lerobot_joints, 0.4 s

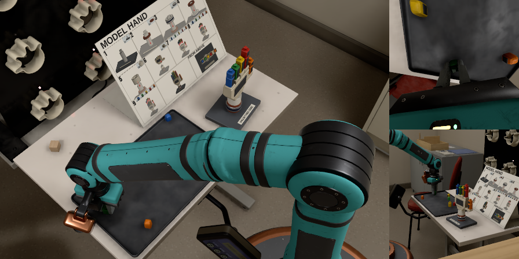R joints -6 1 122 0 56 -95, 602 59 25, 0 0 -100, -98 -20 0, 18. Camera 155 405 1089, 26 -52 -81, -90 -44 -1
{"j1.pos": -6.2, "j2.pos": 1.2, "j3.pos": 122.1, "j4.pos": 0.1, "j5.pos": 56.4, "j6.pos": -95.1, "grip.pos": 17}

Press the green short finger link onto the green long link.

{"j1.pos": -4.7, "j2.pos": -0.7, "j3.pos": 120.7, "j4.pos": 0.1, "j5.pos": 59.7, "j6.pos": -95.2, "grip.pos": 10}
